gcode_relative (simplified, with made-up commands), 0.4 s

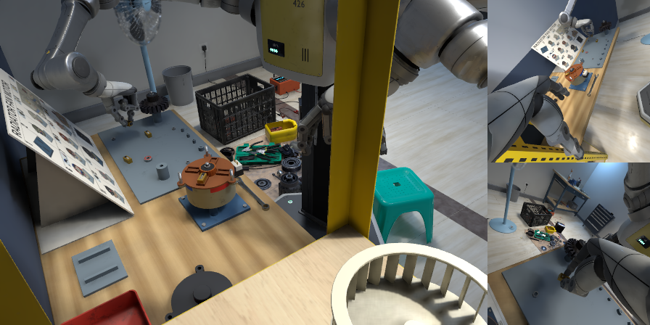R 521 -263 55, -9 -2 -100, -97 -21 9, 0, tips 17 39 134, 18 62 136, 7 49 68, -11 47 60. L 439 390 187, -1 0 -100, -61 79 0, 104, tips 9 10 133, 26 -112 134, 7 -112 135, -11 -43 71. Base. Camera 930 704 553, -53 -63 -56, -72 69 -8

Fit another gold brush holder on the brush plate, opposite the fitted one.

T1 G91 G1 X5.6 Y28.8 Z35.2 A0.3 B-0.5 C-3.6 S0.0
T2 G91 G1 X0.0 Y0.0 Z0.0 A0.0 B0.0 C0.0 S103.1
